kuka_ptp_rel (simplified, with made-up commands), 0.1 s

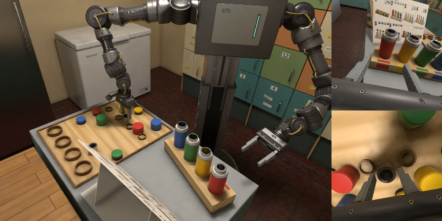R joints 63 83 -125 114 -30 -24 -31, 210 -515 818, 0 0 -100, -65 -76 0, 51. L joints 25 34 -51 99 -21 -10 41, 544 71 931, 52 -77 -37, -83 -56 0, 74. Torso joints 856. Base. Camera 1185 -211 1550, -82 -7 -57, -11 99 3

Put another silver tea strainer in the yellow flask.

R: PTP_REL {A1 -0.03, A2 -0.03, A3 0.00, A4 -0.06, A5 0.01, A6 0.04, A7 -0.01}
R: GRIP(10.6)
